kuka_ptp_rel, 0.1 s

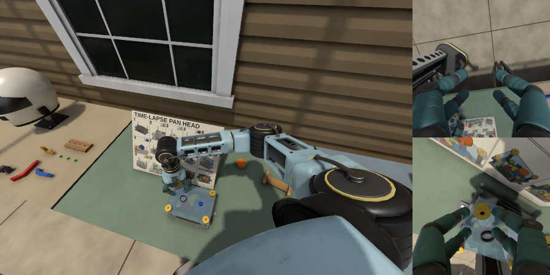R joints 57 29 -81 98 -112 88 -7, 397 -66 86, -13 3 -99, -27 -96 1, 33, tips 19 -25 131, 19 24 131, -19 25 131, -19 -24 131. L joints 96 120 -68 126 -76 113 44, 236 473 371, 0 0 -100, 82 57 0, 40, tips 19 28 131, 19 -28 131, -19 -28 131, -19 27 131. Torso joints 798. Base. Head -30 48. Camera 121 -38 676, 58 -34 -74, -50 -87 0

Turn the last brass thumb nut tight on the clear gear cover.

R: GRIP(23.8)
R: SET_thumb({thumb_x 0.0, thumb_y 2.5, thumb_z 0.0})
R: SET_index({index_x 0.0, index_y -2.6, index_z 0.0})
R: SET_middle({middle_x 0.0, middle_y -5.0, middle_z 0.0})
R: SET_ring({ring_x 0.0, ring_y 5.0, ring_z 0.0})
L: GRIP(40.4)
